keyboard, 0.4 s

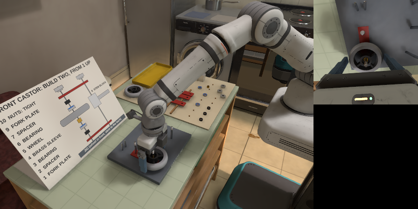R -15 606 528, 0 100 0, 51 0 86, 110. Camera 1453, 0 59 81, 100 1 0

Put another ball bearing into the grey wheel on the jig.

> d1 r12
